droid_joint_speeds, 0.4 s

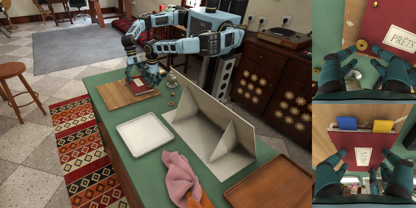R joints 85 28 -92 79 -77 66 46, 537 -33 56, -1 40 -91, -100 -2 0, 80, tips 18 -48 131, 19 49 131, -19 48 132, -19 -48 131. L joints 99 24 -108 92 -82 75 -8, 480 66 51, 0 0 -100, 29 -96 0, 32, tips 19 25 131, 19 -23 131, -19 -24 131, -19 24 131. Torso joints 624. Base. Camera 892 888 621, -37 -69 -62, -88 47 0

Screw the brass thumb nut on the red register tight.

[0.00, 0.00, 0.00, 0.00, 0.00, 0.00, 0.00, 0.41, 0.000, 0.000, 0.000, 0.000, 0.000, 0.000, 0.000, 0.000, 0.000, 0.000, 0.000, 0.000, 0.04, -0.12, -0.06, -0.16, 0.10, -0.03, 1.71, 0.77, 0.000, -0.020, 0.000, 0.000, -0.005, 0.001, 0.000, 0.016, 0.001, 0.000, -0.016, 0.001, 0.001, 0.000, 0.000, 0.000]
